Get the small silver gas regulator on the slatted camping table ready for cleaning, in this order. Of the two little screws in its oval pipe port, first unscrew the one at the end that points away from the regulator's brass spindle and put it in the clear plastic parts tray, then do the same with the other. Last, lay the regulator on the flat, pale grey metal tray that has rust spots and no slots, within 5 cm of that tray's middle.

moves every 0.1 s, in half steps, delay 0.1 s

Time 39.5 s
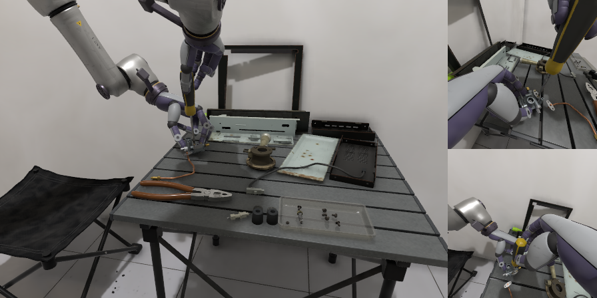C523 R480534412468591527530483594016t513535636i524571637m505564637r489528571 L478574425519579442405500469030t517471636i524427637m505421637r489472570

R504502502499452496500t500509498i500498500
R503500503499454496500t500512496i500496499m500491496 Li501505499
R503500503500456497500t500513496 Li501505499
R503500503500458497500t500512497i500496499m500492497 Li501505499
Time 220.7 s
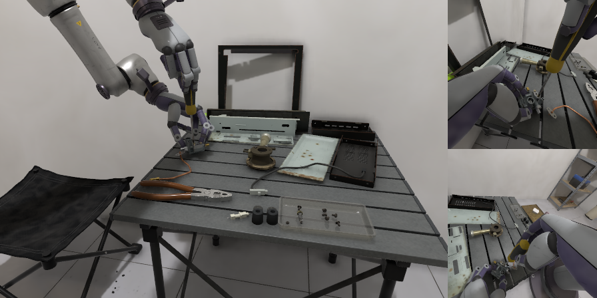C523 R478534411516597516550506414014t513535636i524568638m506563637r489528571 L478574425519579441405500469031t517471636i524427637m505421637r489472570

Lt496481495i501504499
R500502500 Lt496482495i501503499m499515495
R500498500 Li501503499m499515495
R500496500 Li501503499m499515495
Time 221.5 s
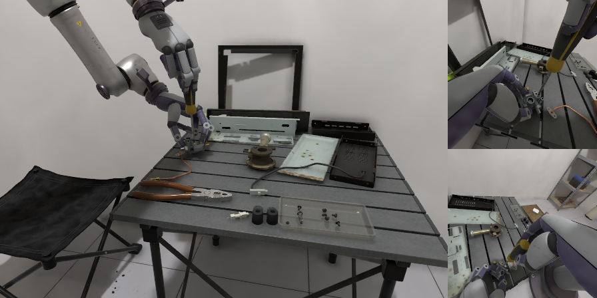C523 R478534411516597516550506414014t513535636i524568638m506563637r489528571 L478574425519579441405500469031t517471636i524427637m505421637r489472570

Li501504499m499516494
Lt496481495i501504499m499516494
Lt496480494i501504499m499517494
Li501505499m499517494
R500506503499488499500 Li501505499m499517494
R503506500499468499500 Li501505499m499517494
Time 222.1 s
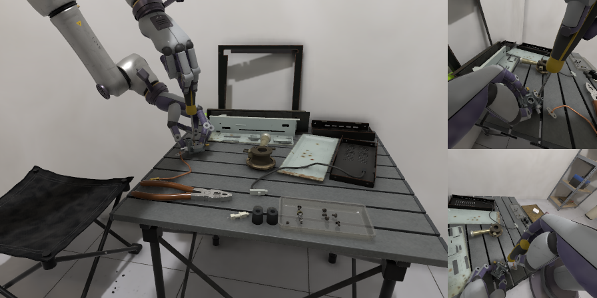C523 R478534411516597516551506414014t514535636i524568638m506563637r489528571 L478574425519579442405500469031t517471636i524427637m506421637r489472570

R501506499499444496500 Li501504499m499517494
R500506500498422491500 Li501504499m499517494
R499504499498406489500 Li501504499m499516494
R500504497496400490500 Lt496481495i501504499m499516494
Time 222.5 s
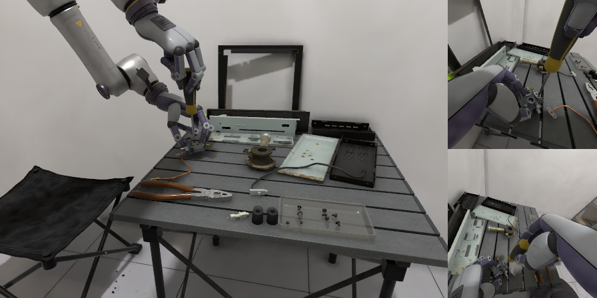C523 R479534411512597521584501446014t514535636i524568638m506563637r489528571 L478574425519579441405500469031t517471636i524427637m506421637r489472570

R499506499496398490500 Li501504499m499516494
R499506499498398489500 Li501504499m499517494
R499504499498398489500 Lt496480494i501504499m499517494
R500504500496398490500m500499500 Li501504499m499516494
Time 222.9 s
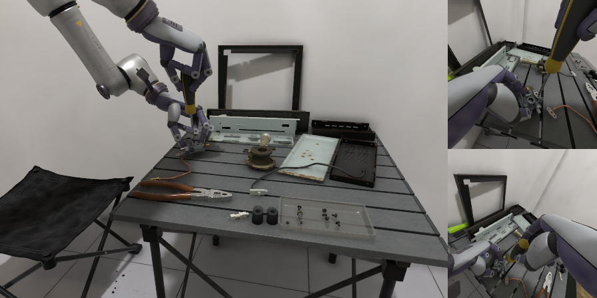C523 R479534411502597525598493520014t515535636i524569638m506563637r489528571 L478574425519579441405500469031t517471636i524427637m505421637r489472570

R501506499496402490500 Li501504499m499516494
R502506496499408490500 Li501504499
R500504500498414491500t503521493 Li501505499
R497506500498420491500 Li501505499m499517493
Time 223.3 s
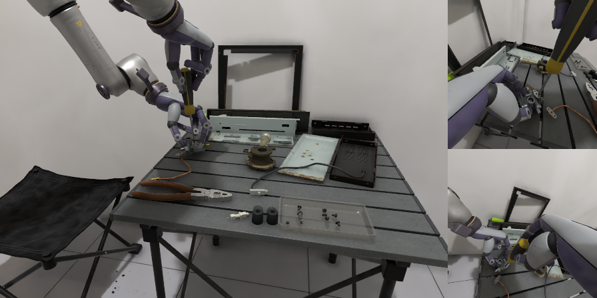C523 R479534411493598521560488579014t515535636i524569638m505563637r489528571 L478574425519579442405500469031t517471636i524427637m505421637r489472570

R501506499499426493500 Li501505499
R503506497500430494500 Li501505499m499517494
R500506497500436494500 Li501504499m499517494
R500506500499444496500 Li501504499m499517494
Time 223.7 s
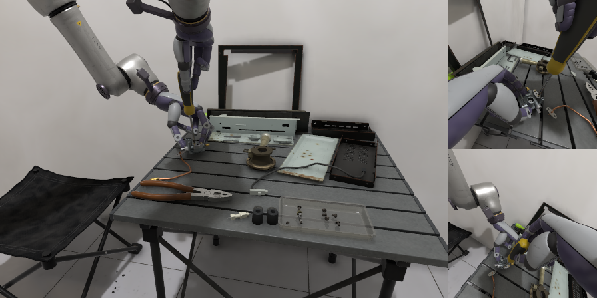C523 R479534411489598514509487599014t515535636i524569638m506563637r489528571 L478574425519579442405500469031t517471636i524427637m505422637r489472570

R500506500499450496500 Li501504499m499517494
R501506499500454497500 Li501504499m499517494
R500506500500458497500 Lt495480494i501504499m499517494
R500506500500462497500 Li501504499m499517494
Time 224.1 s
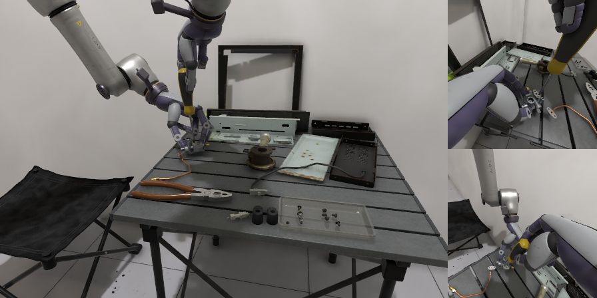C523 R479534411489599508472489595014t515535636i524569638m505563637r489528571 L478574425519579442405500469031t517471636i524427637m505422637r489472570

R500506500501462499500 Li501504499m499517494
R499506499501464499500 Li501504499
R500506500499470499500 Li501505499
R499506499499476499500t502521493i499481493 Li501505499m499517493
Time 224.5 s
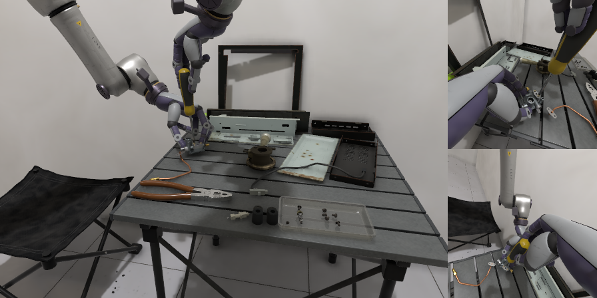C523 R479534411490599505447490584014t515535636i524569638m505563637r489528571 L478574425519579442405500469031t517471636i524427637m505421637r489472570

Li501505499m499517493
Li501504499
R500506500 Li501505499m499517494
Lt495479494i501505499m499517494
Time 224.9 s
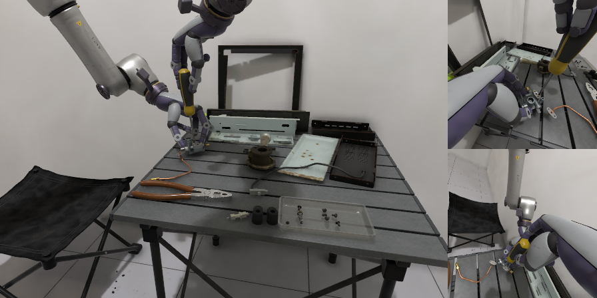C523 R479534411490599504441491580014t515535636i524569638m506563637r489528571 L478574425519579442405500469031t517471636i524427637m506422637r489472570

R501508499501496501500 Li501505499m499517494
R501510499501490501500 Li501505499m499517494
R503512500499486501500 Lt495480494i501504499m499517494
R501512499 Li501504499m499517494
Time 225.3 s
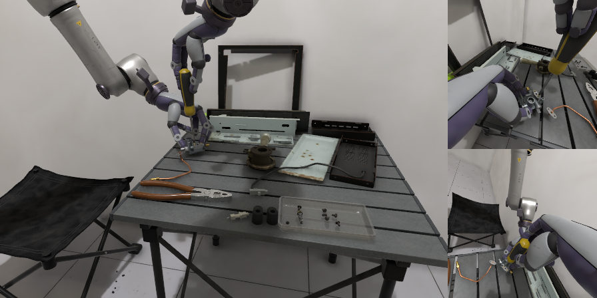C523 R479535411490599504437490577014t515536636i524569638m506563637r489528571 L478574425519579442405500469031t517471636i524427637m505422637r489472570

R500512497t501522492i499480492m500497499 Li501504499m499517494
R499512499500498500500 Li501504499
R499512499 Li501504499
Rt502524492i498479492m500496499 Li501504499
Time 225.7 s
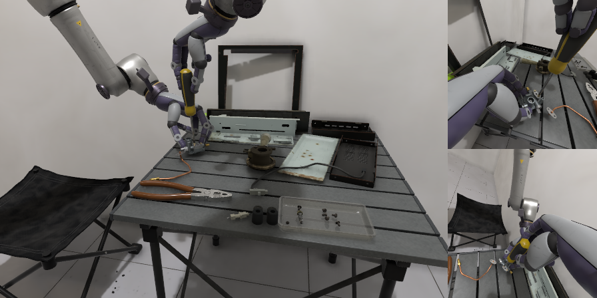C523 R479535411489599504435490575014t514536636i524569638m506563637r489528571 L478574425519579442405500469031t517471636i524427637m506422637r489472570

Rt503525491m500496498 Li501504499
R499510499 Li501504499
R499502499 Li501504499
R497494500500504500500 Li501504499
R499490501500520503500 Li501504499
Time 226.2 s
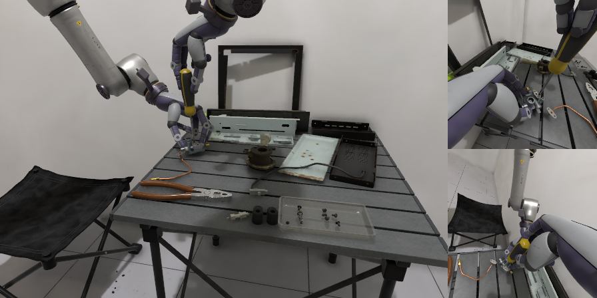C523 R479534411489599503435490575014t514536636i524569638m505563637r489528571 L478574425519579442405500469031t517471636i524427637m506422637r489472570

R500488500501534504500 Li501504499m499517493
R501488499501540504500t503524492m500496499 Li501504499m499517493
R499494499500538503500 Li501504499m499517493
R500500497500536503500 Lt495479494i501505499m499517493
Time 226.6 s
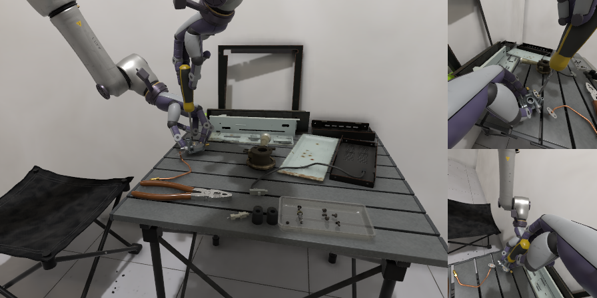C523 R479532411487599507453488587014t513536636i524569638m505564637r489528571 L478574425519579441405500469031t517471636i524427637m505421637r489472570

R499500496500534503500t504522492i499480492 Li501505499m499517493
R500500497500534503500t504521493i499481493m500496498 Li501505499m499518493
R500498500500536503500t504519494i499482494 Li501505499m499517493
R501498501498540504500 Li501504499m499517493
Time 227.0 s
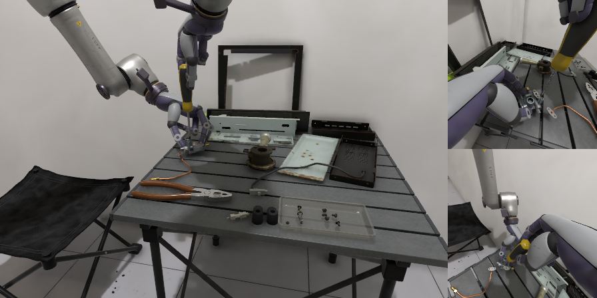C523 R479532410486598511478487597014t512536636i524569638m505564638r489528571 L478574425519579441405500469031t517471636i524427637m506422637r489472570

R500498503498544504500m500497499 Lt496479494i501504500m499517494
R497498503500546503500t504518494 Li501504500m499517494
R497498503500550503500i499483494 Li501504499m499517493
R500500503500558506500 Lt496481495i501504499m499517494
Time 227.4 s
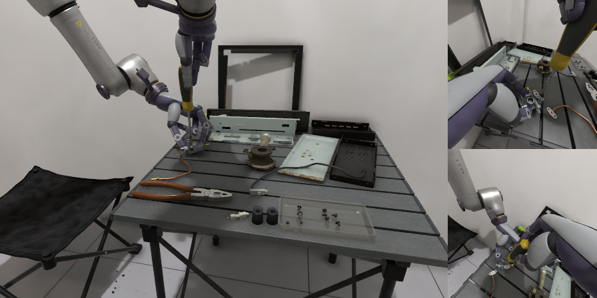C523 R479532411487598515511486598014t513536636i524569638m506564638r489528571 L478574425519579441405500469031t517471636i524427637m505422637r489472570

R500500503500562506500t504517495 Lt496482495i501503499m499516494
R497498503500568506500 Li501503499m499515494
R497498503500572506500 Li501503499m499515494
R499500501501578507500 Li501503499m499516494
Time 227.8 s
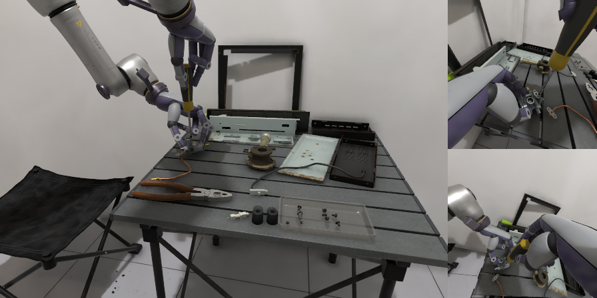C523 R479532411490597521555488583015t513535636i524569638m505564638r489528571 L478574425519579441405500469031t517471636i524427637m506422637r489472570

R500500503500584508500 Lt496480494i501504499m499516494
R499498501500588508500 Lt496479494i501504500m499517494
R497498503500594508500 Li501505500m499517494
R499500501501600510500 Lt497478493i501505499m499517493
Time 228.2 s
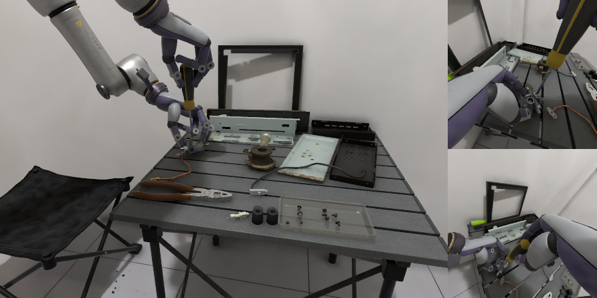C523 R479532411498597525593493535015t513535636i524569638m506564638r489528571 L478574425519579441405500469031t517471636i524427637m506422637r489472570

R499500501501602513500 Lt496479494i501504499m499517494
R500500503501602513500 Lt496481495i501503499m499516494
R496500504501602510500 Lt496482495i501503499m499516494
R497500503501594510500 Li501503499m499515494
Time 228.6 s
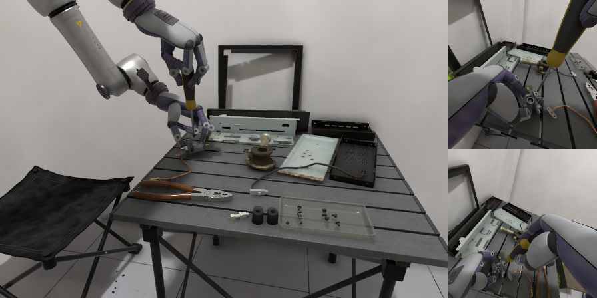C523 R479532411509597523592501460015t513535636i524569638m505564638r489528571 L478574425519579441405500469031t517471636i524427637m506421637r489472570

R501500501501570510500 Lt496483495i501503499m499515494
R501500501500542506500 Lt496481495i501503500
R501504499501518501500 Lt496480494i501504499m499516494
R501510501500506500500 Lt497479494i501505499m499517494
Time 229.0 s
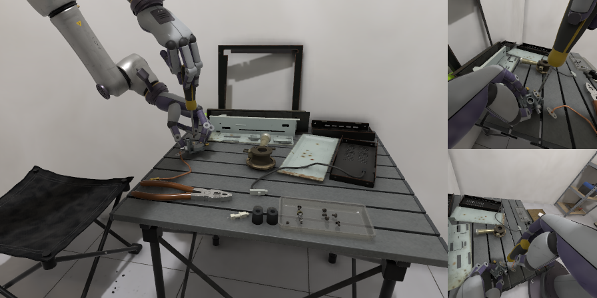C523 R479532411514598517558506419015t513535636i524569638m505564638r489528571 L478574425519579442405500469031t517471636i524427637m506422637r489472570

R503510503 Li501504499m499517494
R500510503 Lt497480494i501504499m499516494
Li501504499m499516494
R500502500 Li501504499m499516494
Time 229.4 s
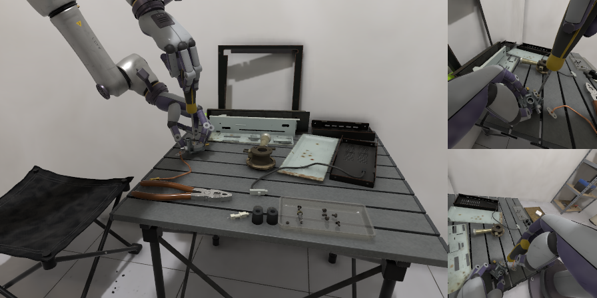C523 R479534411514598516556506417015t513535636i524569638m506564638r489528571 L478574425519579441405500469031t517471636i524427637m505422637r489472570

Li501504499m499517494
Lt497479494i501504499m499517494
Li501505499m499517494
R501496499503506500500 Li501505499m499517494
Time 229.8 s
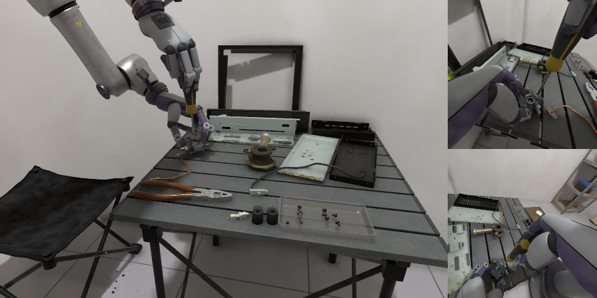C523 R479534411514598516556506417015t513535636i524569638m505564638r489528571 L478574425519579441405500469031t517471636i524427637m505421637r489472570

R499494501503512500500 Li501505499m499517494
R499496501 Li501504499m499517494
R497498500500504500500 Li501504499m499517494
Li501504499m499517494
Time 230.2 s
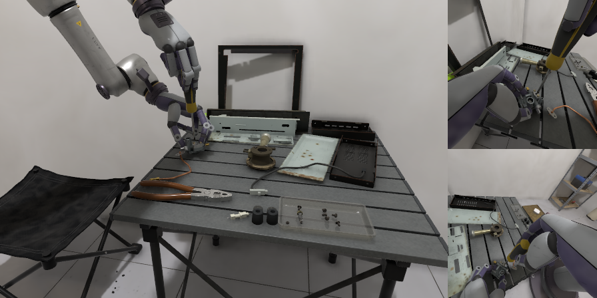C523 R478533411515597517551507414015t513535636i524569638m506564638r489528571 L478574425519579441405500469031t517471636i524427637m506421637r489472570

R500500500 Li501504499
Li501504499
Li501504499
Li501504499m499517493
R499502499 Li501505500m499517494
R499504499 Li501505500m499517494
R499502499 Li501505499m499517493
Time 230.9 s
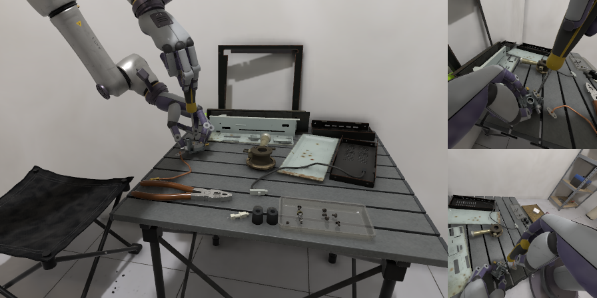C523 R478533411515597517551507414015t513535636i524569638m506564638r489528571 L478574425519579441405500469031t517471636i524427637m506421637r489472570

Lt497480494i501504499m499517494
Lt496481495i501503499m499516494
Lt496482495i501503499m499515494
Lt496483495i501503499m499515494
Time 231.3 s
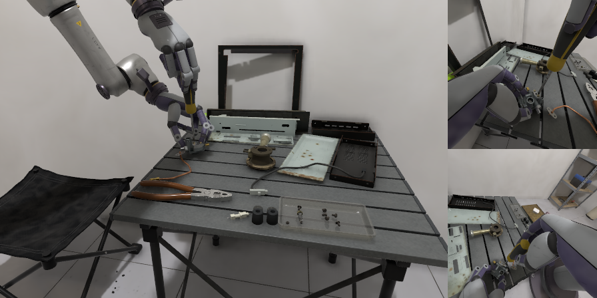C523 R478534411515597517551507414015t513535636i524569638m506564638r489528571 L478574425519579441405500469031t517471636i524427637m505421637r489472570

R500502500 Li501503499
R499504499 Lt497481495i501503499m499516494
R499506499 Lt497480494i501504499m499516494
R500508500 Lt497478494i501505499m499517494
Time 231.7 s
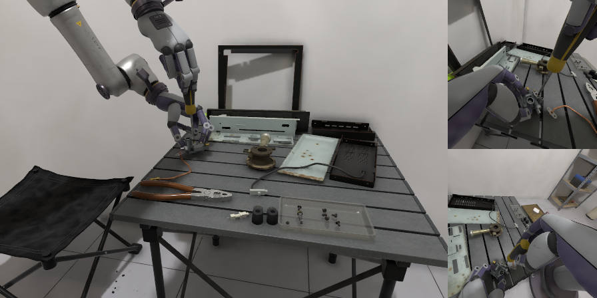C523 R478534410515597517551507414015t513535636i524569638m506564638r489528571 L478574425519579441405500469031t517471636i524427637m506422637r489472570

Li501505499
Lt497477493i501505499m499518493
Rt504518494 Li501505499
Lt497478493i501505499
R500506500500496500500 Li501505499m499517494
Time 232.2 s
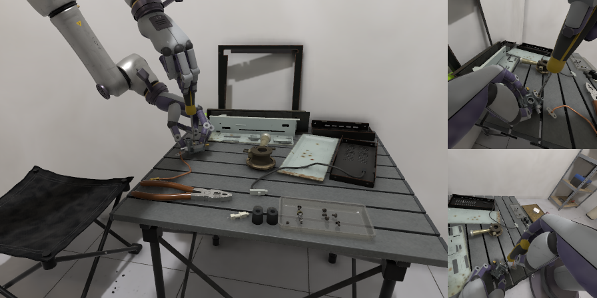C523 R478535410516597517551507414014t514535636i524569638m505564638r489528571 L478574425519579441405500469031t517471636i524427637m506422637r489472570

R500506500499482499500 Lt497479494i501505499m499517494
R500504500499462496500t504520494i499482494 Li501505499m499517494
R501504499499440493500 Lt496479494i501505499m499517494
R501504499498420491500 Li501505499m499517494
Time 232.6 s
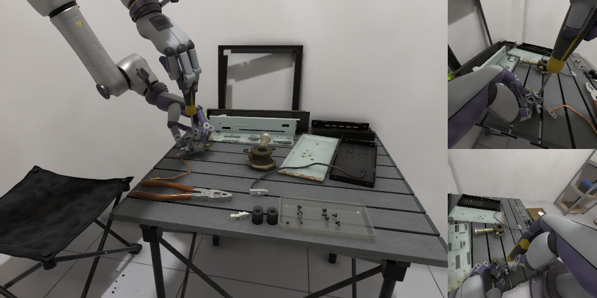C523 R478535410515597518563505422014t514535636i524569638m505563637r489528571 L478574425519579442405500469030t517471636i524427637m506421637r489472570

R504504499498410491500 Lt496480494i501505499m499517494
R500504497498406489500 Li501505499m499517494
R500504497498404489500 Li501504499m499517494
R501504499498402489500 Li501504499m499517494
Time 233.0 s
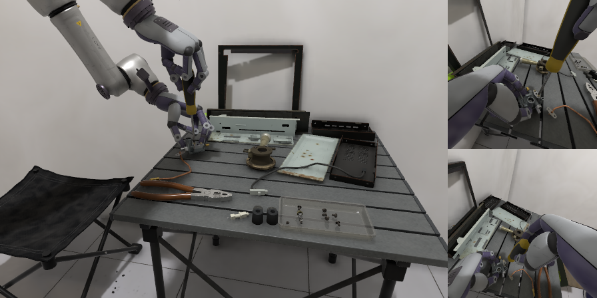C523 R479535410508597525597498475014t515535636i524569639m505563637r489528571 L478574425519579441405500469031t517471636i524427637m506421637r489472570

R503504500498402489500t503518494i499482493m500499499 Li501504499m499517494
R500504500498404489500 Li501504499m499517494
R503504503496408490500 Li501504499m499517494
R503504503498412491500t502521493i499481493m500497499 Li501504499m499517494
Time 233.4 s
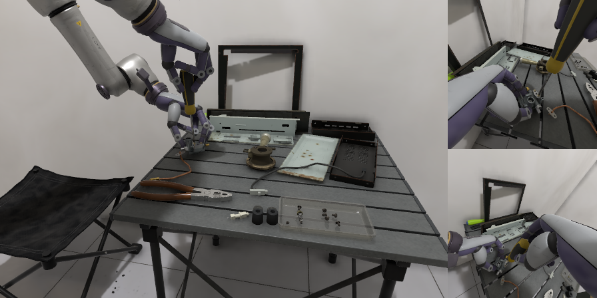C523 R479535411498597525588490547014t515535636i524569638m505563637r489528571 L478574425519579442405500469031t517471636i524426637m505421637r489472570

R503504500499414490500t503523492i499480493 Li501504499
R501504499499416490500t503524491m500496498 Li501505499
R503504500499422493500 Lt495480494i501505499
R504504502500428494500t503523492m500496499 Li501505499
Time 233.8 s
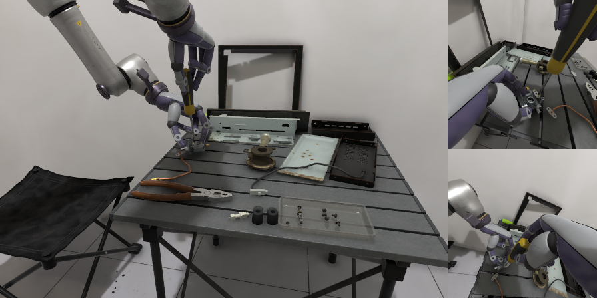C523 R479535411491598518540487591014t515536636i524569638m506563637r489528571 L478574425519579442405500469031t517471636i524426637m505421637r489472570

R503504500500434494500 Li501505499
R500504500500444494500 Li501504499
R499504501500450494500t502521492 Li501504499
R500506500502454496500 Li501504499
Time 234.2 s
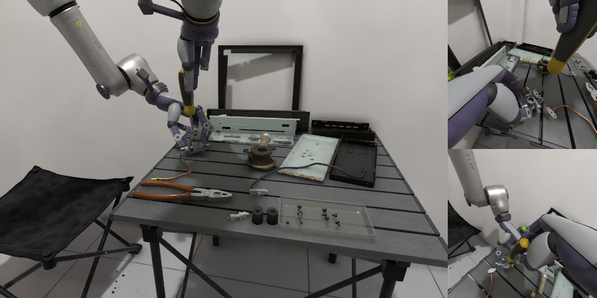C523 R479534411488599512492487599014t515536636i524570639m506563637r489528571 L478574425519579442405500469031t517471636i524427637m505421637r489472570

R501506501500460497500t502520494m500498499 Li501504499
R500504500500462497500 Li501505499
R497506500500468497500 Li501505499
R501506499500476500500t501519493i499481493 Li501505499m499517493
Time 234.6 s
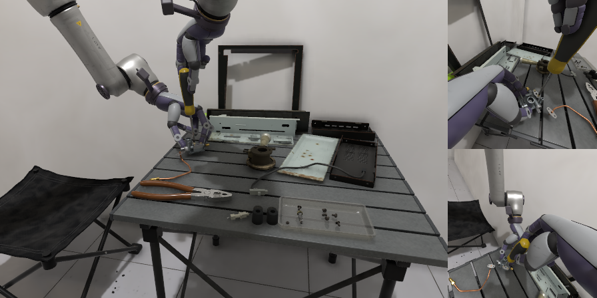C523 R479534411489599508461488591014t515536636i524569639m506563637r489528571 L478574425519579442405500469031t517471636i524427637m506421637r489472570

R500506500500486500500t501518494i499482494 Li501505499m499517493
Rm500499499 Li501505499
Ri499482493m500498499 Li501504499m499517494
Rt502519494i499481493 Li501504499m499517494
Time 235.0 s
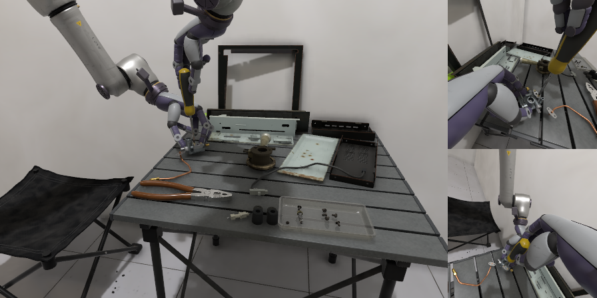C523 R479535411490599506450489586014t514536636i524570639m505563637r489528571 L478574425519579442405500469030t517471636i524427637m506422637r489472570

R503506500500498503500t502520493i499480493m500497499 Li501504499m499517494
R501506501500492503500t502521493m500496499 Li501504499m499517494
R501510499499488501500 Li501505499
R501510499497490500500 Li501505499
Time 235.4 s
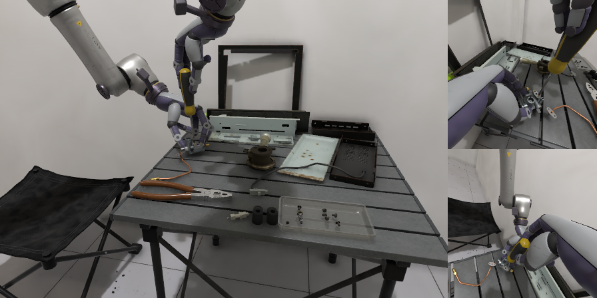C523 R479535411488599506448489585014t514536636i524569639m506563637r489528571 L478574425519579442405500469031t517471636i524427637m505421637r489472570

Li501505499
R497510500 Li501505499
Li501505499
Rt502520493m500498499 Li501504499
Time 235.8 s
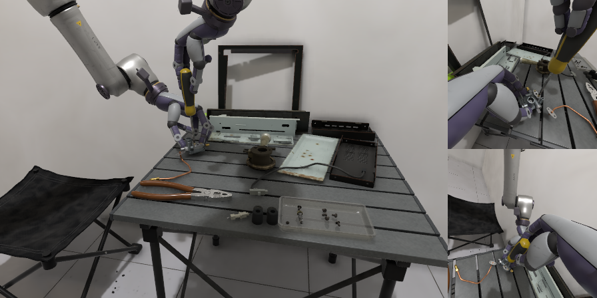C523 R479535411488599505445490583014t514536636i524569639m505563637r489528571 L478574425519579442405500469031t517471636i524427637m505421637r489472570

Li501504499
R500508500 Li501504499
R500502500 Li501504499
R500494497501502501500 Li501504499
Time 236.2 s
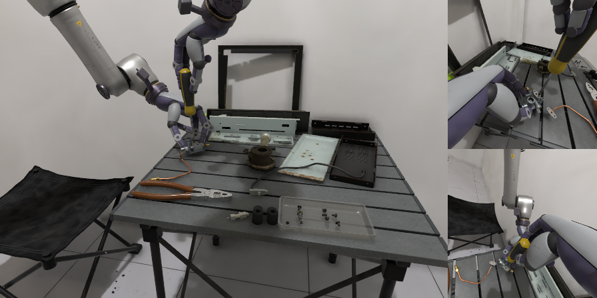C523 R479535411488599504445490583014t514536636i524569639m506564637r489528571 L478574425519579442405500469031t517471636i524427637m506421637r489472570

R497488500501514501500 Li501504499
R501486501501528504500 Lt495480494i501504499m499517493
R503490497501534504500 Li501505499m499517493
R502494496500538503500 Li501505499m499517493
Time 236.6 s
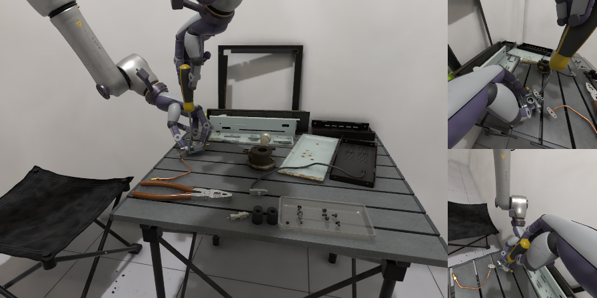C523 R479532411486599507458487590014t513536636i524569639m506564638r489528571 L478574425519579441405500469031t517471636i524427637m505421637r489472570

R499496499497538503500 Lt495479494i501505499m499517493
R500498497498538504500 Li501505499m499517493
R500500497500536503500 Li501505499m499517493
R499500501499538501500 Li501504499m499517493
